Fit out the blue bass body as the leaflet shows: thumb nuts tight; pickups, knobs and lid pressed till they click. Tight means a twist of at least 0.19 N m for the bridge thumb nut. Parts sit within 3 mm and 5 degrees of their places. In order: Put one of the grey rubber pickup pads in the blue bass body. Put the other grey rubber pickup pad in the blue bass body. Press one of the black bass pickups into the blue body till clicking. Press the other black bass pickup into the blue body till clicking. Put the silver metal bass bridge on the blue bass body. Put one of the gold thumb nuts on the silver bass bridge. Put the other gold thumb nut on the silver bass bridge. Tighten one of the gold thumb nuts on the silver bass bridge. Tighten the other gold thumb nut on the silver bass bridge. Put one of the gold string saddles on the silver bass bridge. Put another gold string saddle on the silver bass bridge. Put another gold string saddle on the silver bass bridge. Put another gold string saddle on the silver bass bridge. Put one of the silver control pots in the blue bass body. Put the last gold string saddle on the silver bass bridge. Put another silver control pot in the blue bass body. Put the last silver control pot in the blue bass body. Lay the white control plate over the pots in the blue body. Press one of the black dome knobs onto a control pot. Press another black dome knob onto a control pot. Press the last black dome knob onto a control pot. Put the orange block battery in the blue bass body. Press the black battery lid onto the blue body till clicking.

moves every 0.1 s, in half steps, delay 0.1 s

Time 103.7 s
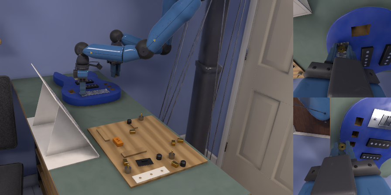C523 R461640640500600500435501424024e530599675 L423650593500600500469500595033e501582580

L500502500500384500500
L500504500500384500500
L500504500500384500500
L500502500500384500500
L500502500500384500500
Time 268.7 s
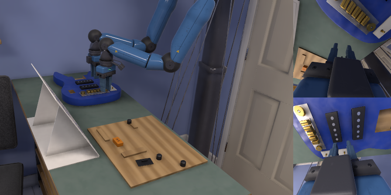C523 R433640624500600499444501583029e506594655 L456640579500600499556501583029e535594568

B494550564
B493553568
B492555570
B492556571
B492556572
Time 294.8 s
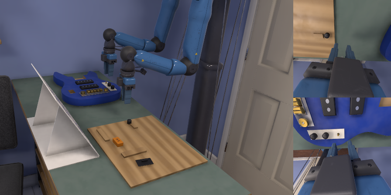C523 R450640647500600499435501576036e520597681 L484642553500600501460499592027e556599583

R479504607501472502500 L523554441
R479506607501472502500 L518552456
R480504597503476501500 L511538472
R482504586503478501500 L505522485
R485504570500482500500
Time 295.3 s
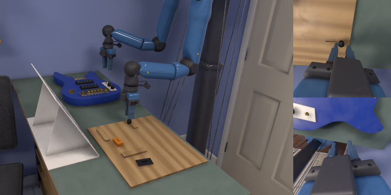C523 R444640677500600499417500556036e522598688 L489654540500600500460500592027e556599582

R489504554500486500500
R491502536503490501500 L500504500
R494502520
R498504508
R499504503
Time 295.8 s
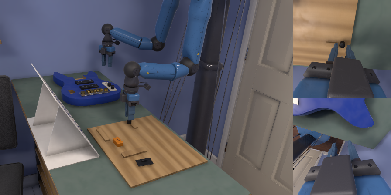C523 R442640686500600499413500549036e520598689 L489654540500600500460500592027e556599582

R500504500500500500500
L500504500
hold
L500504500
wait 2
L500512500
L500522500
L501526502
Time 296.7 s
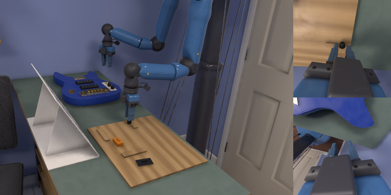C523 R442640686500600500413500549036e520598689 L489656540500600500460500592027e556599582

L500524500
L500518500
L500510500
hold
hold
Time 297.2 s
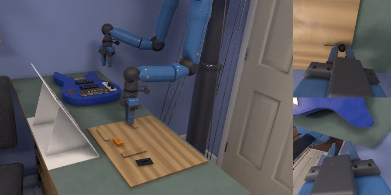C523 R442640686500600499413500549036e520598689 L489660540500600500460500592027e556599582

L500504500500500500481
hold
hold
hold
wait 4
R500502500500486500500 L501494502
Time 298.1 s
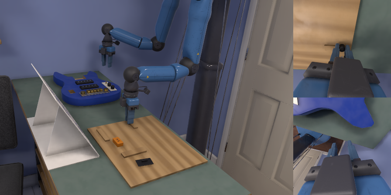C523 R442640686500600499413500549036e520598689 L489660540500600500460500592020e556599582

R500502500500472500500 L499482503
R500504500500464500500 L494462513
R501504502500458500500 L489444528
R501504502500454500500 L482434547500498500500
R500504500500456500500 L473436563
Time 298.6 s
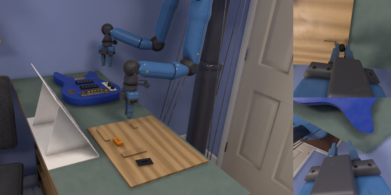C523 R442640686500600499402500520036e520598689 L487649545500600500460500592020e557599583

R500504500500464500500 L464454583500496500500
R500504500500472500500 L456474600
R500504500500486500500 L451490615503496501500
R500504500500496500500 L447500624503494501500
L447504627
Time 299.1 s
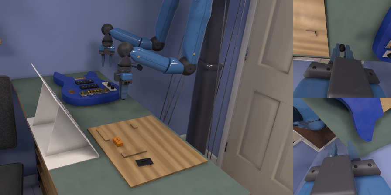C523 R442640686500600500400500495036e520598689 L477639568500600499457501590020e553599583

L447504627503496501500
L447504627503494501500
L446504625502494499500
L446504625502496499500
L447504624501496502500
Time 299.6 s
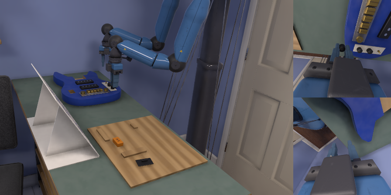C523 R442640686500600500400500495036e520598689 L461639606501600499452501588020e535596590

L451502615501496502500
L457502602503496501500
L466504582503496501500
L473504563
L481502542501498502500
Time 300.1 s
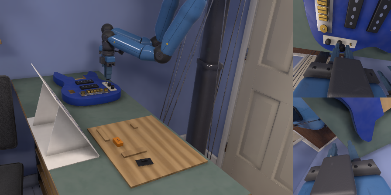C523 R442640686500600500400500495036e520598689 L450639631500600499450501586020e523590600

L490502525
L496506512
L499508503
L500508500
hold
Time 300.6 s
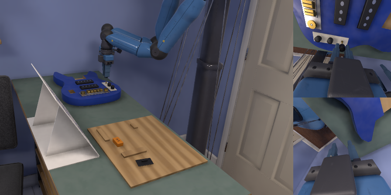C523 R442640686500600500400500495036e520598689 L447640638500600500449500586020e519588604

L500504500
hold
hold
L500514500
L500526500
L502530499
